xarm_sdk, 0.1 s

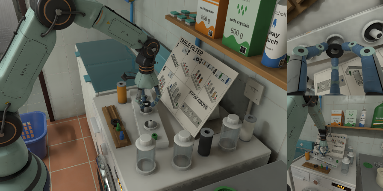R 475 95 81, 0 0 -100, 87 50 0, 34, tips 0 -25 146, 22 12 146, -21 12 146. Base. Camera 169 -694 659, 29 79 -54, 94 -35 0
arm.set_servo_cartesian([474.6, 95.2, 80.6, 179.9, 0.1, 120.1])
arm.set_gripper_position(201)
arm.move_thumb(0.0, -25.5, 146.0)
arm.move_index(21.6, 12.3, 146.0)
arm.move_middle(-21.1, 11.7, 146.2)
base.move(0.0, 0.0, 0.0)

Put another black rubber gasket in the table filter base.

arm.set_servo_cartesian([475.0, 96.2, 73.1, 179.9, 0.1, 120.1])
arm.set_gripper_position(114)
arm.move_thumb(0.0, -15.2, 142.5)
arm.move_index(8.8, 5.5, 140.7)
arm.move_middle(-7.6, 4.2, 140.0)
base.move(-0.1, 0.2, 0.0)
